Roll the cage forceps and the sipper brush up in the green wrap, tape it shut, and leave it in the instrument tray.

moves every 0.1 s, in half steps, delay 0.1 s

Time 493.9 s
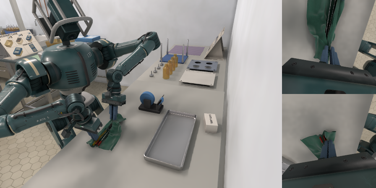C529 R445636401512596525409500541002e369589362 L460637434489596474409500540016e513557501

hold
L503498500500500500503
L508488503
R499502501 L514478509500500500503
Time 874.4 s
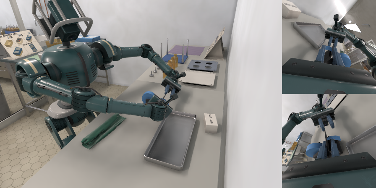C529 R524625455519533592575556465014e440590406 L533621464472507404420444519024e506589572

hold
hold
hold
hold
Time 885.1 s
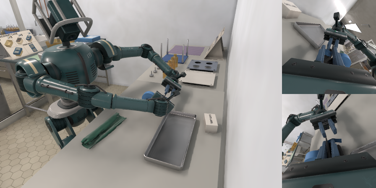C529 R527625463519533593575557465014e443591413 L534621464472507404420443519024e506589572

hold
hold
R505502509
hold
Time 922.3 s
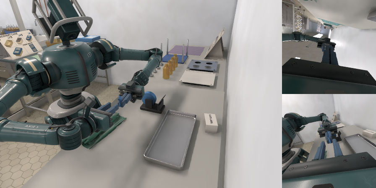C529 R471593399545510589589500455025e372581361 L475601409460512409591500459001e520587530

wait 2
R504502507506498497500
R508504517512498495503
R509504522513496494500
R509502522513496494497
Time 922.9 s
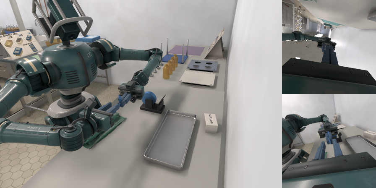C529 R472594401544504590590500456028e374584361 L475601409460512409591500459001e520587530

R509502522513496494500
R510502523513496494497
R510500520
R510500523
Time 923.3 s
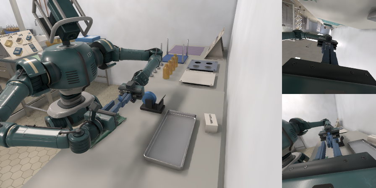C529 R474594406541495591591500459022e377588362 L475601409460512409591500459001e520587530

R509498522e510494499
R507500523
R510498523
R510498523 L500500500
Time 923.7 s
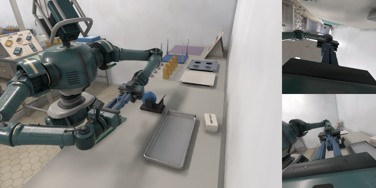C529 R476594410541494591591500459022e379587362 L475601409460512409591500459001e520587530

R510498523
R508498520
R505498512
hold
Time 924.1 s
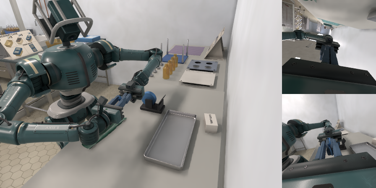C529 R478594415541495591591500459022e381587362 L475601409460512409591500459001e520587530

hold
R500500500500498500497
hold
R500500500500500500500
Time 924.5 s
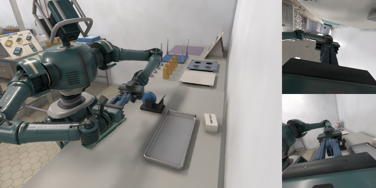C529 R478594415540494591592500460019e381587362 L475601409460512409591500459001e520587530

hold
R500500500500500500497
hold
R500500500500500500497
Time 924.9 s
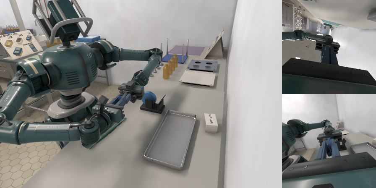C529 R478594415540495591591500459016e381587362 L475601409460512409591500459001e520587530

R500500500
hold
hold
R500500500500500500497
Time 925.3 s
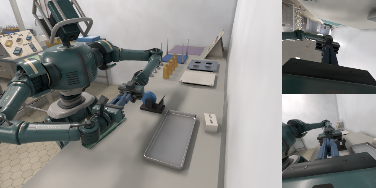C529 R478594415541494591591500459013e381587362 L475601409460512409591500459001e520587530

R500500500500500500508
R500500500500500500497
R500500500500500500497
hold
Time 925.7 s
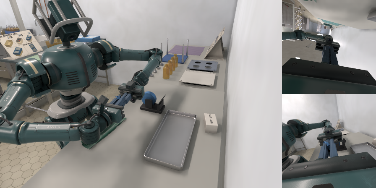C529 R478594415541494591591500459007e381587362 L475601409460512409591500459001e520587530

hold
R500500500500500500497
hold
hold
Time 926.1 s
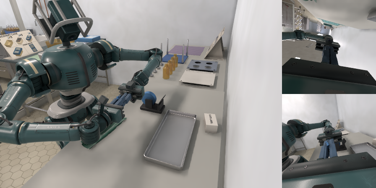C529 R478594415541494591591500459005e381587362 L475601409460512409591500459001e520587530

R500500500500500500508
hold
hold
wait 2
R500500500500500500515
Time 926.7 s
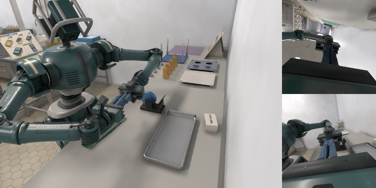C529 R478594415541494591591500459005e381587362 L475601409460512409591500459001e520587530

R500500500500500500504
hold
R500500500500500500497
R500500500500500500508
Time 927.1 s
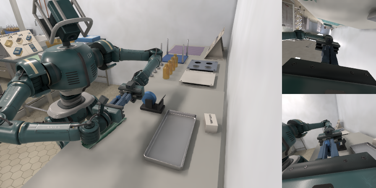C529 R478594415541494591591500459008e381587362 L475601409460512409591500459001e520587530

hold
hold
hold
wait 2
R499500496500500500504
